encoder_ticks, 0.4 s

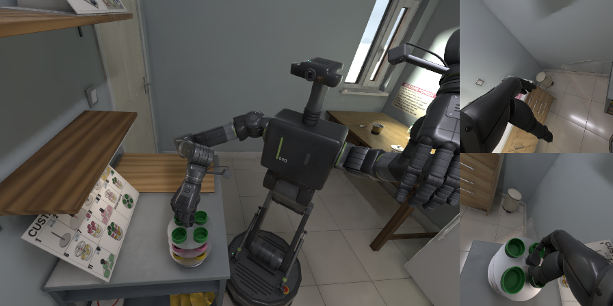R joints 61 46 -47 115 53 -88 39, 488 -191 191, 0 -1 -100, 97 23 0, 15, tips 13 25 124, 17 66 125, 7 45 69, -10 41 63, -21 40 56. L joints 131 40 -67 80 88 -115 40, 422 245 579, 0 0 -100, -100 0 0, 96, tips 15 12 123, 21 -106 124, 4 -106 125, -13 -107 122, -28 -104 102. Torso joints 325. Base. Camera 823 132 783, -72 -42 -56, -55 83 9
2739,2574,1517,3353,2655,1042,2489,15,13,25,124,17,66,125,7,45,69,-10,41,63,-21,40,56,3537,2506,1287,2961,3045,743,2499,96,15,12,123,21,-106,124,4,-106,125,-13,-107,122,-28,-104,102,325,0,0,2048

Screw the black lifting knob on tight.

2740,2573,1517,3354,2655,1040,2490,22,17,21,125,14,72,126,7,45,68,-10,41,62,-22,40,57,3537,2506,1287,2961,3045,743,2499,96,15,12,123,21,-106,124,4,-106,125,-13,-107,122,-28,-104,102,325,0,0,2048
